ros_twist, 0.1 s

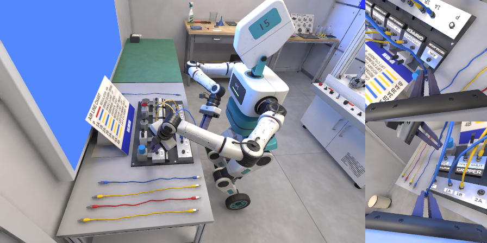R 376 198 127, 40 57 -72, 29 -82 -49, 12. L 618 256 117, 31 -31 -90, -57 70 -44, 11. Base. Camera 587 862 816, -13 -75 -65, -99 12 6

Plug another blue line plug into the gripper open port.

right_twist: {linear: {x: 0.076, y: -0.200, z: 0.054}, angular: {x: -0.49, y: -0.38, z: -0.14}}
right_gripper: {position: 0.000}
left_twist: {linear: {x: -0.040, y: -0.124, z: 0.071}, angular: {x: -0.63, y: 0.77, z: 0.63}}
left_gripper: {position: 0.008}
cmd_vel: {linear: {x: 0.000, y: 0.000}, angular: {z: 0.00}}
